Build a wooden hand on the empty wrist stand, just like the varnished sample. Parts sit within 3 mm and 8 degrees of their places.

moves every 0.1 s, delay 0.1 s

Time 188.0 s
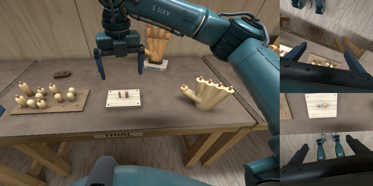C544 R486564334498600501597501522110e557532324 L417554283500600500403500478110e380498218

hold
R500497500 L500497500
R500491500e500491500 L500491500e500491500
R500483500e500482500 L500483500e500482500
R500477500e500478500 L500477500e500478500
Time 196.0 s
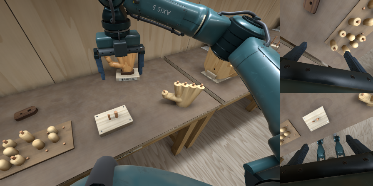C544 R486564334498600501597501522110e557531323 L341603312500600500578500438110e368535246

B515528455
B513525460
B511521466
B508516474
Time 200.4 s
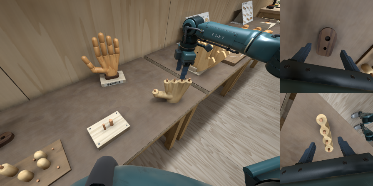C544 R552593377501600502501502400065e592539314 L341632312500600500578500438085e371548249

L501518503
L501521502
L501519501500501500500
L501513501
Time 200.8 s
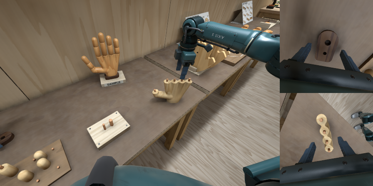C544 R552593377501600502501502400065e592539314 L341641312500600500578500438085e373552253

L501506501
L500502500
hold
L500500500500500500460
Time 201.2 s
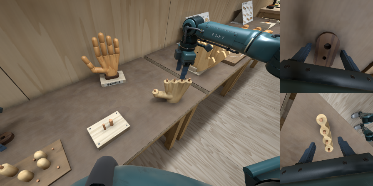C544 R552593377501600502501502400065e592539314 L341643313500600500578500437085e373553254

L500500500500500500460
L500500500500500500460
L500500500500500500460
L500500500500500500460
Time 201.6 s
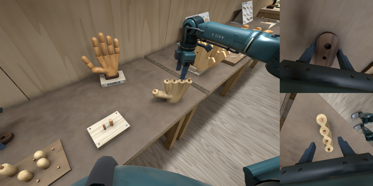C544 R552593377501600502501502400065e592539314 L341643313500600500578500437056e373553254

L500500500500500500460
L500500500500500500490
L500500500500500500490
L500500500500500500490
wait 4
L500491500
L500480500
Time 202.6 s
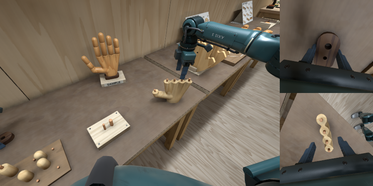C544 R552593377501600502501502400065e592539314 L341642313500600500578500437056e373552253

L500469500
L499464500e495479491
L500468500
L500478499
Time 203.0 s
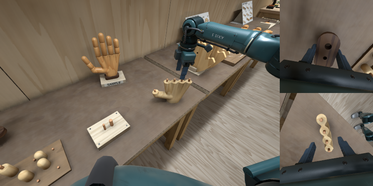C544 R552594377501600502501502400065e592540314 L341628313500600500578500437056e371545249

L500490500
hold
hold
L500500500
L501499500
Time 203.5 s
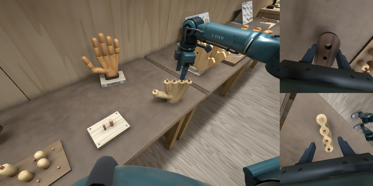C544 R552594377501600502501502400065e592540314 L341626313500600500578500437056e370544248

L508498501
L517496503500501500500
L530494505
L540491507500502500500
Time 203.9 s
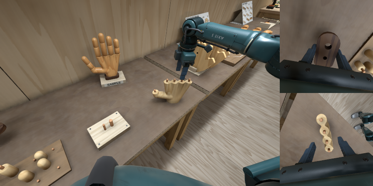C544 R552594377501600502501502400065e592540314 L347624314500600500577500437056e370543247

L546490508500503500500
L549490508
L550490509500502499500e503489507
L551490509500503499500e504490509
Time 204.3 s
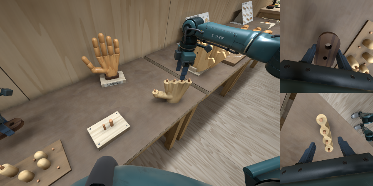C544 R552594377501600502501502400065e592540314 L370620318500600500575500434056e370538247

L550490509500503500500e505492511
L549491508500502500500
L550492508500502499500
L550494509500503499500
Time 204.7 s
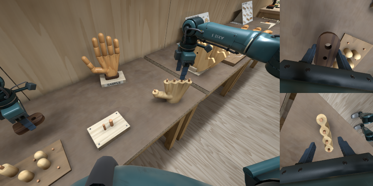C544 R552594377501600502501502400065e592540314 L393616321500600501572500431056e373535253

L549495509500503500500
L550496508500503500500
L551497509e517494526
L550499509500502499500e520495528
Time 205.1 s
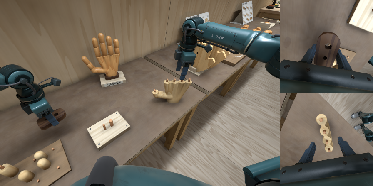C544 R552594377501600502501502400065e592540314 L415614325500600501570500428056e379533264

L550500509500503499500e521497527
L551501509501503500500
L551501509501503500500
L551501509
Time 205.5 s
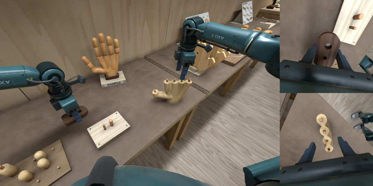C544 R552594377501600502501502400065e592540314 L438614329500600501566501425056e390533276

L550501509500502499500
L547501509500503499500
L541503507
L533504506501502500500e525501515
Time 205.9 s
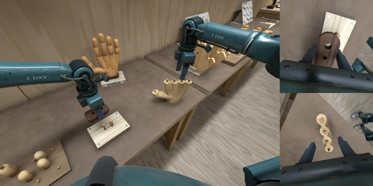C544 R552594377501600502501502400065e592540314 L458615332501600501564500423056e404535287

L519508504
L508511502
L501508500
hold
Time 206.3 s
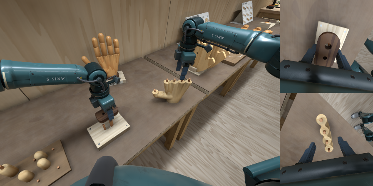C544 R552594377501600502501502400065e592540314 L464619334501600502563501422056e408536289

hold
hold
L499504495
L498509490499501500500
L497511488499501501500
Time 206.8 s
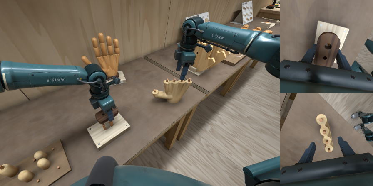C544 R552594377501600502501502400065e592540314 L463620332501600501563501422056e407537289

L497511489
L499510493
L499508498
L500508500
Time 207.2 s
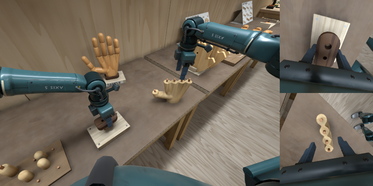C544 R552594377501600502501502400065e592540314 L463625328500600501562501422056e407539289

L500508500
L500505500
hold
hold
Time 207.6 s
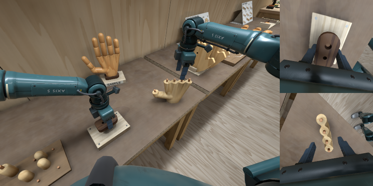C544 R552594377501600502501502400065e592540314 L462627328500600501562500422056e407540289

hold
L501506500
L501512500
L500516500
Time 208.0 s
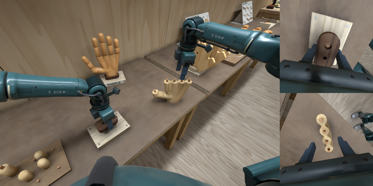C544 R552594377501600502501502400065e592540314 L462630328500600501562501422056e407541289

L500517500
L501514500
L501510501
L501505500
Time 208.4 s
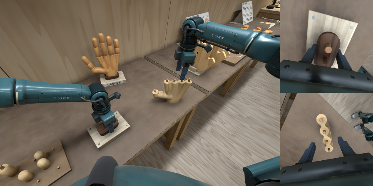C544 R552594377501600502501502400065e592540314 L462636328500600501562501422056e409545290

hold
hold
L501502500500500500517
hold
R500500500
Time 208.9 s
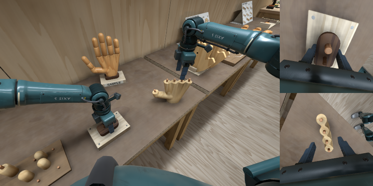C544 R552594377501600502501502400065e592540315 L462636328500600500562501422064e409545290

hold
hold
hold
L500491499
L499480499
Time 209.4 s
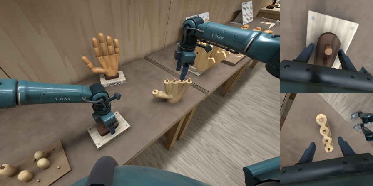C544 R552594377501600502501502400065e592540314 L463636328500600500562500422073e408545290

L493470499
L484465497e484476490
L470468494
L458475491
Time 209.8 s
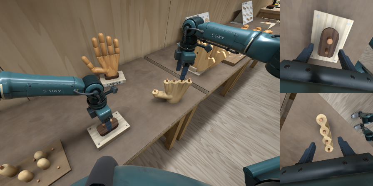C544 R552594377501600502501502400065e592540314 L457622327500600501562501422073e400535285

L452478489
L451478489
L450478489
L451479489499500500500e472491465
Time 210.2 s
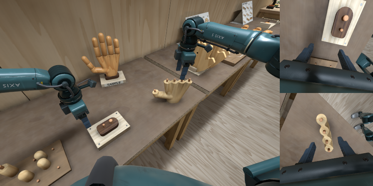C544 R552594377501600502501502400065e592540314 L436612323500600501562501422073e385531270

L452479489e476491465
L451478490e478494464
L452479490e482497467
L456481491e486498471
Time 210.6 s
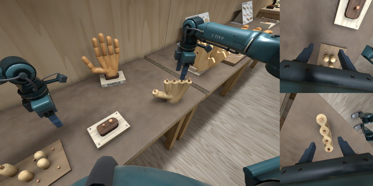C544 R552594377501600502501502400065e592540314 L417604319501600501562500422073e377528258

L467486493
L478490496
L490495499
L497499500
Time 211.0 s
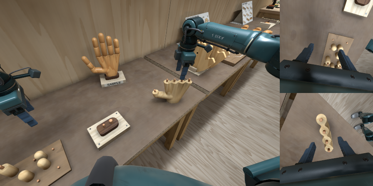C544 R552594377501600502501502400065e592540314 L402597315501600500562500422073e372528248

hold
hold
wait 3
R501507501
R501515501500501499500
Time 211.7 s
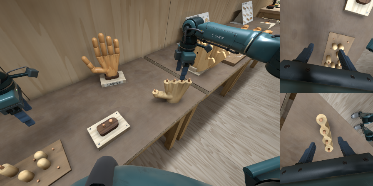C544 R552594377501600502501502400065e592540314 L401597315500600500562500422073e372528248

R501522501
R500525501
R501527500
R501527500
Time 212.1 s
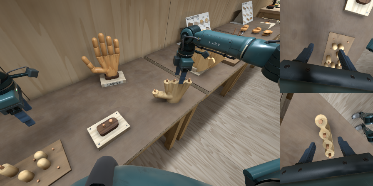C544 R552604378502600502501502400065e592544315 L401597315500600500562500422073e372528248

R500526500
R500525500
R500521500
R500516500
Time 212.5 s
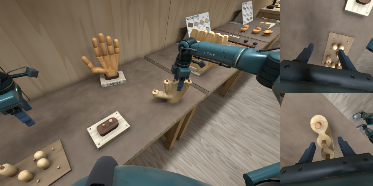C544 R552615378502600501501501400065e591549315 L401597315500600500562500422073e372528248

R500508500
hold
hold
R500500500500500500460
R500500500500500500460
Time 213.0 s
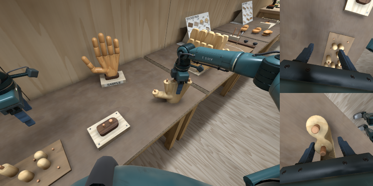C544 R552618378502600502501502400065e590550315 L401597315500600500562500422073e372528248

R500500500500500500460
R500500500500500500460
R500500500500500500460
R500500500500500500461
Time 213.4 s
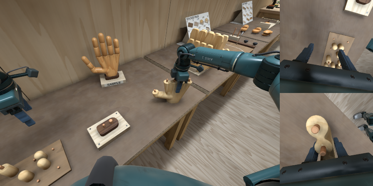C544 R552618378502600502501502400038e590550315 L401597315500600500562500422073e372528248

hold
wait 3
R500494500
R500486500
R499475500 L500500499
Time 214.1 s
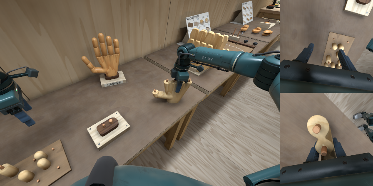C544 R552617378503600501501501400038e591549315 L401597315500600500562500422073e372528248

R499468500
R500465500
R500468500
R500475500
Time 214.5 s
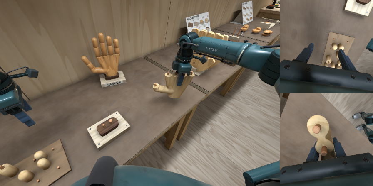C544 R552603378502600502501502400038e592543315 L401597315500600500562500422073e372528248

R500483500
R500491500
hold
hold
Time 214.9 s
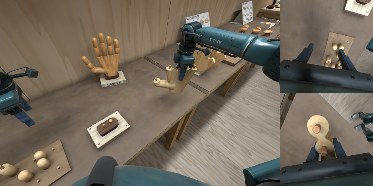C544 R552597378502600502501502400038e592542315 L401597315500600500562500422073e372528248

hold
R492499495500498501500
R482499489500496501500
R469498483500493500500
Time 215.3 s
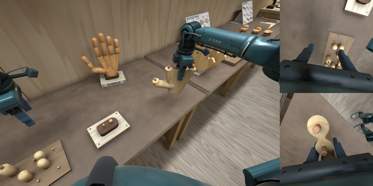C544 R548597375502600502504502400038e592542315 L401597315500600500562500422073e372528248

R459497478499491500500
R454497475499490500500
R453497474500490500500
R453497473500490500500e481496508
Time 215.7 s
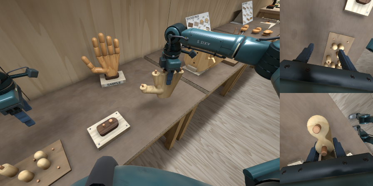C544 R529597365502600502518501402038e586542318 L401597315500600500562500422073e372528248

R452497472500489501500e477494509
R451497472499489501500e474496509
R453497473499490500500
R452496472500489500500
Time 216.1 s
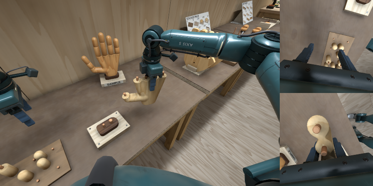C544 R507595353502600501534501406038e574539322 L401596315500600500562500422073e372528248

R453497472500489500500
R452497472500489501500
R452497473500490501500
R453497473500490500500
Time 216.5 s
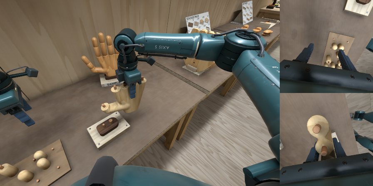C544 R489595343501600502547501412038e562539324 L401597315500600500562500422073e372528248

R453497473500490500500
R459498477500491501500
R467500482500492501500
R481505489
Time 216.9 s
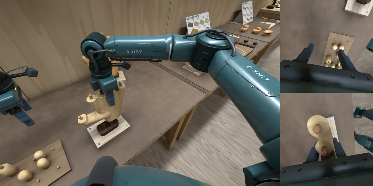C544 R468594331501600502561501421038e542539323 L401597315500600500562500422073e372528248

R492510495500498500500
R498508499
hold
hold
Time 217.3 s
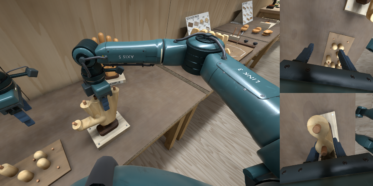C544 R465597330501600502562501422038e539541323 L401597315500600500562500422073e372528248

hold
R498501498499500501500
R496503496
R497505497
R499506499
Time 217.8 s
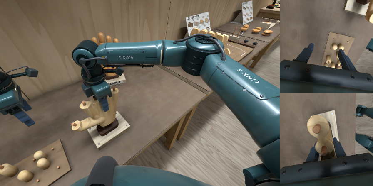C544 R464598329500600501562501422038e539542323 L401597315500600500562500422073e372528248

R499507500
R500507500
hold
R500501500
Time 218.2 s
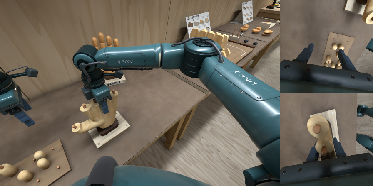C544 R464602329500600501562501422038e539543323 L401597315500600500562500422073e372528248

hold
hold
R500503500
R500508500
